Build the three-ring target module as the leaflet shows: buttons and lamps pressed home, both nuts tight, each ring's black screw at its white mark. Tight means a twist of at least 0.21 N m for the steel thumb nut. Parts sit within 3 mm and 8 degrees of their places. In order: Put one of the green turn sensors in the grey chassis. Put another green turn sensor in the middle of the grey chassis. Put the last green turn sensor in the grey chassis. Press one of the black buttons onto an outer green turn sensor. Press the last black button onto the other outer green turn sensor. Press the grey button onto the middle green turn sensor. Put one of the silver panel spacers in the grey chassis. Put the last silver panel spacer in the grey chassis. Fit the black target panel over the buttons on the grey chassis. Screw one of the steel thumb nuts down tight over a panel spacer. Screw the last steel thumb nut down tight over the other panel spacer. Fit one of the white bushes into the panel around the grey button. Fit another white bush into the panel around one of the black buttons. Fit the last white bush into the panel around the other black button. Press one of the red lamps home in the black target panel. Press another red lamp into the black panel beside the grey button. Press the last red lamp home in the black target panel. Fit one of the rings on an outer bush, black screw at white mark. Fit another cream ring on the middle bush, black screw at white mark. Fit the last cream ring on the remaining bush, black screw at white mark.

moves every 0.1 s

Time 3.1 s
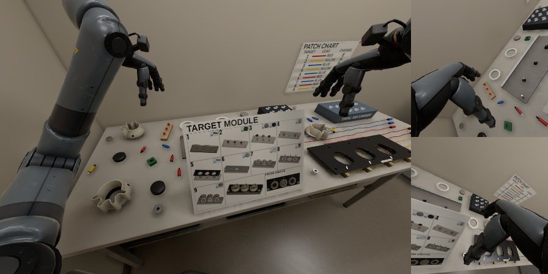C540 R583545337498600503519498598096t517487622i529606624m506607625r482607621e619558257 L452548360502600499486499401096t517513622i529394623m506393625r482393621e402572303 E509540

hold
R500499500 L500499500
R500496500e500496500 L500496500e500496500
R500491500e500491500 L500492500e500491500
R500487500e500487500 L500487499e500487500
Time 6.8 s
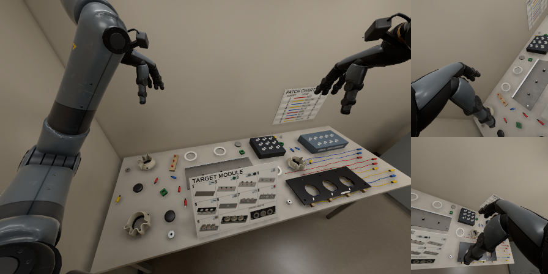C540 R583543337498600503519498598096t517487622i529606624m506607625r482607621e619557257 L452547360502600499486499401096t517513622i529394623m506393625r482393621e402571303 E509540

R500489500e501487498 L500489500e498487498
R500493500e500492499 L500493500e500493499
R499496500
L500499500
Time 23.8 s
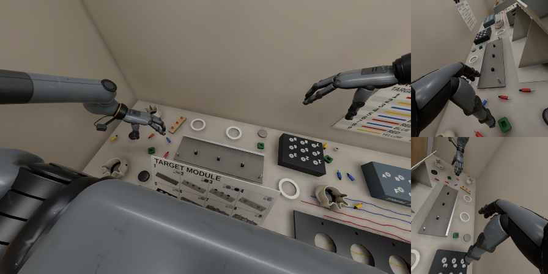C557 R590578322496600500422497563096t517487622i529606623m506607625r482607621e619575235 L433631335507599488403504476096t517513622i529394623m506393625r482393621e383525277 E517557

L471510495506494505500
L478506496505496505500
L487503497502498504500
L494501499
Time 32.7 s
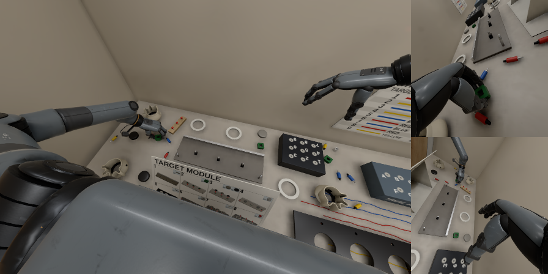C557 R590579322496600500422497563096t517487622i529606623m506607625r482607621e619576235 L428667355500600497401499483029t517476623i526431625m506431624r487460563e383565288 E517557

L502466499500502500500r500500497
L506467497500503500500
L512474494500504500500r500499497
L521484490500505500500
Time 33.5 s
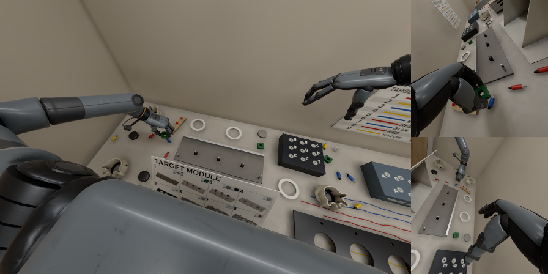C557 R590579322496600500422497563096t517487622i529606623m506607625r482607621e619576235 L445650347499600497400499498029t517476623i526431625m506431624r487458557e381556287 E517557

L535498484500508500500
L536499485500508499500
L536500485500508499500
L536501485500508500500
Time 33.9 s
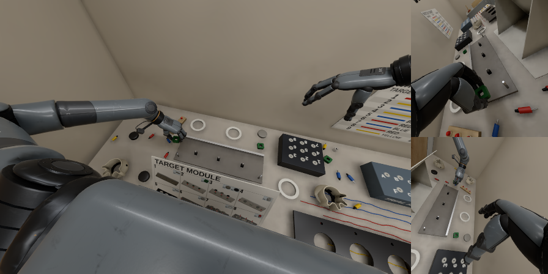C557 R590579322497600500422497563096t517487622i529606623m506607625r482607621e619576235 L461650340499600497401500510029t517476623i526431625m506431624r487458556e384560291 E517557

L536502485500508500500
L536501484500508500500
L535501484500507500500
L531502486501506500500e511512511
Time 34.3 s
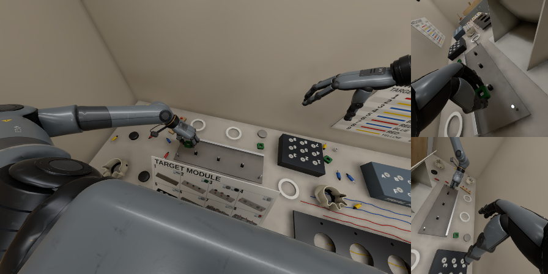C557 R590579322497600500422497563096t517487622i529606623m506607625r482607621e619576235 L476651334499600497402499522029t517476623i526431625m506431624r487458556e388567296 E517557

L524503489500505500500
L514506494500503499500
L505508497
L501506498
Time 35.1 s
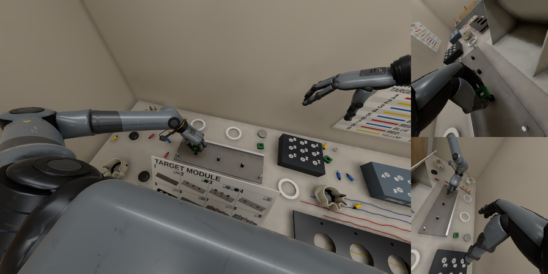C557 R590579322496600500422497563096t517487622i529606623m506607625r482607621e619576235 L483654330499600498404500526029t517476623i526431625m506431624r487458556e392571298 E517557

L499503499
L499505499
L499505499
L500505499
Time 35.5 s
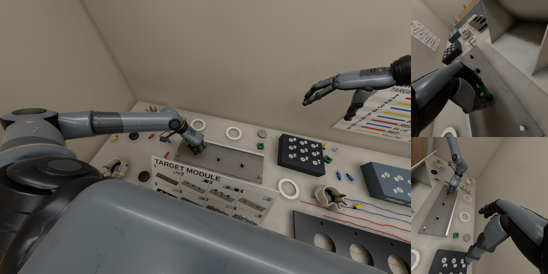C557 R590579322496600500422497563096t517487622i529606623m506607625r482607621e619576235 L483656330498600498404499526029t517476623i526431625m506431624r487458556e392572298 E517557

L500505499
L500506499
L500506500
L500505500
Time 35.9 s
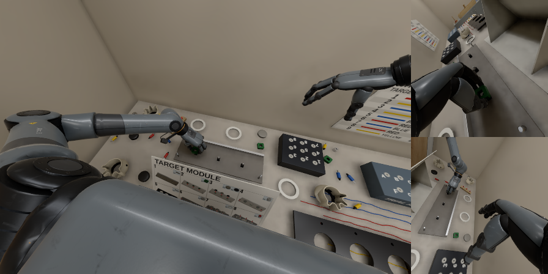C557 R590579322496600500422497563096t517487622i529606623m506607625r482607621e619576235 L483659330498600498404499527029t517476623i526431625m506431624r487458556e393574298 E517557

L500505500
L500505500
L500504500
L500503500
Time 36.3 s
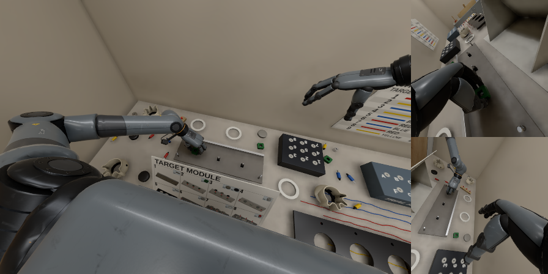C557 R590579322496600500422497563096t517487622i529606623m506607625r482607621e619576235 L483661330498600498404499526029t517476623i526431625m506431624r487458556e393575298 E517557

L500503500
L500503500
L500503500
hold
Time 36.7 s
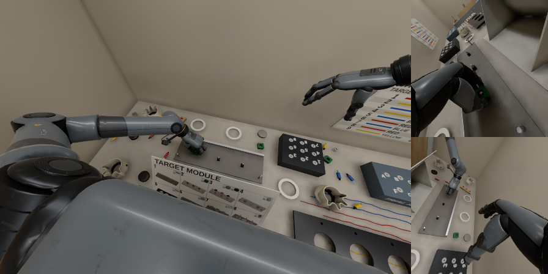C557 R590579322496600500422497563096t517487622i529606623m506607625r482607621e619576235 L483662330498600498404499526029t517476623i526431625m506431624r487458556e394576298 E517557

L500502500
L500502500
L500502500
L500502500
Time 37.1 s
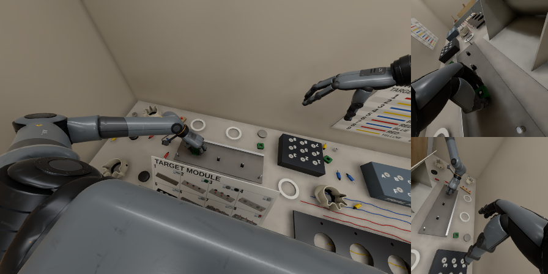C557 R590579322496600500422497563096t517487622i529606623m506607625r482607621e619576235 L483663330498600498404499526029t517476623i526431624m506431624r487458556e394576298 E517557

L499503500
L500500500
hold
hold
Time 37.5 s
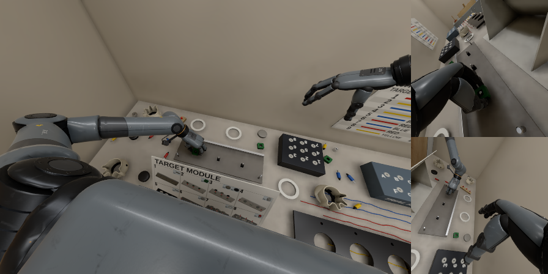C557 R590579322496600500422497563096t517487622i529606623m506607625r482607621e619576235 L483663330498600498404499526029t517476623i526431624m506431624r487458556e394576298 E517557

hold
hold
hold
L499500500
L499501500
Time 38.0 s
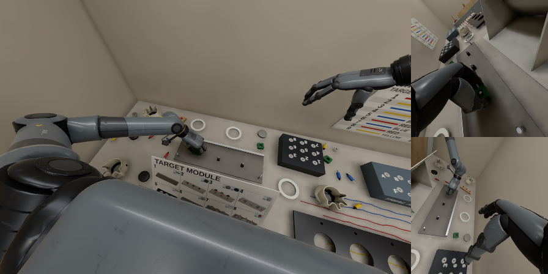C557 R590579322496600500422497563096t517487622i529606623m506607625r482607621e619576235 L483663330498600498404499527029t517476623i526431624m506431624r487458556e394576298 E517557

L499502500
L499502500
L499503500
hold
L499502500
L499500501
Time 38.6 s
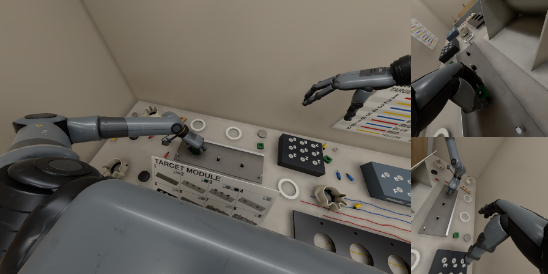C557 R590579322496600500422497563096t517487622i529606623m506607625r482607621e619576235 L483663330499600498404499527029t517476623i526431624m506431624r487458556e394577298 E517557

L500501500
L500500500
L499499499
L499500499
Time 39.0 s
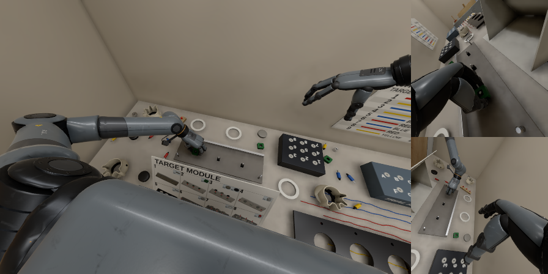C557 R590579322496600500422497563096t517487622i529606623m506607625r482607621e619576235 L483662329498600498404499527029t517476623i526431624m506431624r487458556e394576298 E517557

L500502499
L500503500
hold
L499501499
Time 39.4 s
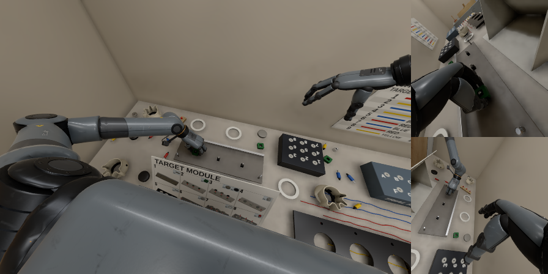C557 R590579322496600500422497563096t517487622i529606623m506607625r482607621e619576235 L483663330498600498404499526029t517476623i526431624m506431624r487458556e394577298 E517557

L499501499
L500502499
L500503499
hold
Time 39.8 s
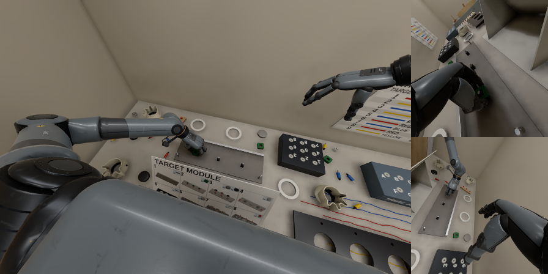C557 R590579322496600500422497563096t517487622i529606623m506607625r482607621e619576235 L483664329498600498404499526029t516476623i526431624m506431624r487458556e394577298 E517557

L500502500
L500502500
L500502500
L500502500
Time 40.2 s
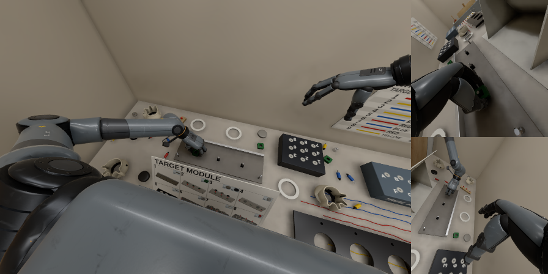C557 R590579322496600500422497563096t517487622i529606623m506607625r482607621e619576235 L483665329498600498404499527029t516476623i526431624m506431624r487458556e394578298 E517557

L500502500
L500502500
L500502500
L499503500
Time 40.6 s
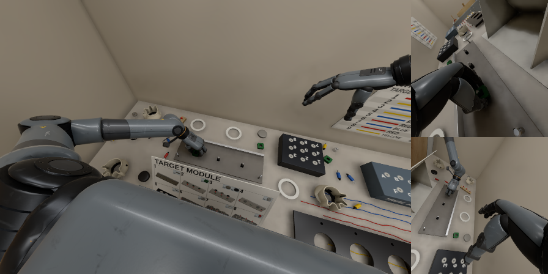C557 R590579322496600500422497563096t517487622i529606623m506607625r482607621e619576235 L483666329498600498404499527029t516476623i526431624m506431624r487458556e395578298 E517557

L499503500
L500502500
L500502499t504481495r500499500
L500503500
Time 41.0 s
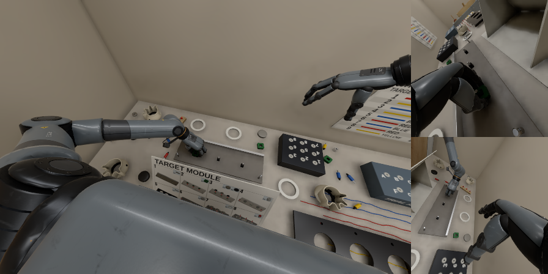C557 R590579322496600500422497563096t517487622i529606623m506607625r482607621e619576235 L483667329498600498404499526029t517476623i526431624m506431624r486457556e395579298 E517557

hold
L499503499
hold
L499503499500501501500
hold
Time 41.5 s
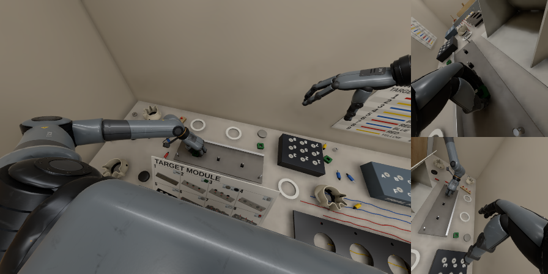C557 R590579322496600500422497563096t517487622i529606623m506607625r482607621e619576235 L483667330498600498404498527029t517476623i526431624m506431624r486457556e395579298 E517557

hold
hold
L500500500500500500500
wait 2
Lt501480495i499510498
hold
Lt501487497i500506499m500506498
Lt501497500i500502500m500502500
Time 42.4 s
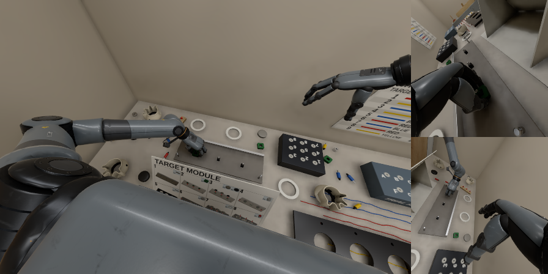C557 R590579322496600500422497563096t517487622i529606623m506607625r482607621e619576235 L484667330498600498404498527029t517476624i526431625m506432624r486457556e395579298 E517557

Lt501501500i500499500m500499500
Lt500501500i500499500m500499500
Lt500501500i500498500m500498500
Lt500502500i500497500m500497500
Lt500507500i501492500m500492500r500501502
Lt500509500i501488500m500490500r500501505
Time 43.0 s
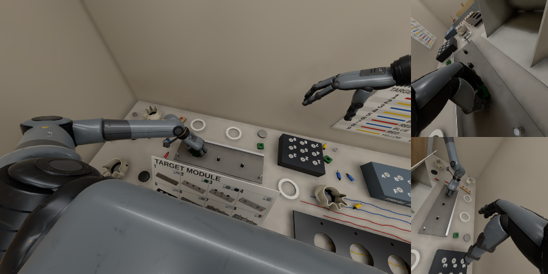C557 R590579322496600500422497563096t517487622i529606623m506607625r482607621e619576235 L484667329498600498404498527037t518481624i526427625m506427625r486457557e395579298 E517557

Li501487500r500501505
Lt499503500i501490499r500501505
Lr500501505
Li500500499r500501504
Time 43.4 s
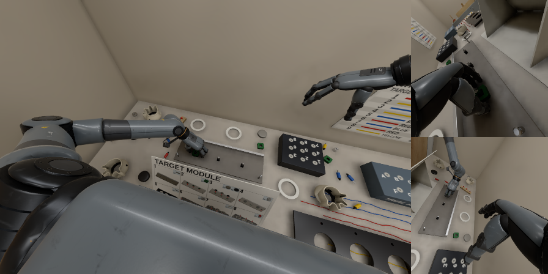C557 R590579322496600500422497563096t517487622i529606623m506607625r482607621e619576235 L484667329498600498404498527054t517487624i527414624m506419625r487459563e395579298 E517557

Li500504501r500501503
Li500505501
hold
Lm500499500
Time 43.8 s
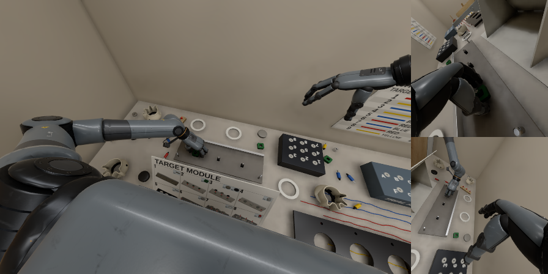C557 R590579322496600500422497563096t517487622i529606623m506607625r482607621e619576235 L484667329498600498404498527052t517487624i527418625m506419625r487460566e395579298 E517557

hold
Li500501500
hold
L500497500t500505500i500497500m500496500
L500489500t500510500i501490500m500490500
L499478501t500510500
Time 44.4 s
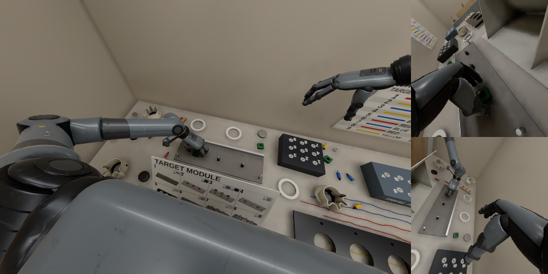C557 R590579322496600500422497563096t517487622i529606623m506607625r482607621e619576235 L484663329498600498404498527065t517494624i527412625m506412625r487460566e394578298 E517557

L497468501500499500500
L494465501500497500500
L486471503500495500500
L477480507499492500500
